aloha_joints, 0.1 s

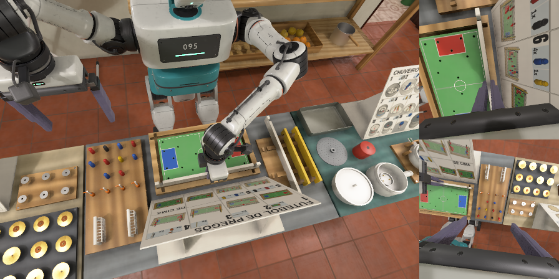R joints -21 137 46 85 -46 106 -151, 404 -314 292, 0 0 -100, 0 -100 0, 128. L joints 110 3 -112 68 117 -80 148, 517 -3 36, 0 0 -100, 100 0 0, 9. Torso joints 255. Base. Camera 732 -116 747, -43 18 -89, 23 97 8
[1.923, 0.054, -1.957, 1.178, 2.041, -1.389, 2.579, 0.07, -0.366, 2.397, 0.807, 1.483, -0.806, 1.844, -2.630, 1.00, 0.255, 0.000, 0.000, 0.000]

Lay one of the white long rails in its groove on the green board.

[1.918, 0.054, -1.960, 1.181, 2.038, -1.383, 2.589, 0.00, -0.365, 2.397, 0.807, 1.483, -0.806, 1.844, -2.630, 1.00, 0.255, 0.000, 0.000, 0.000]
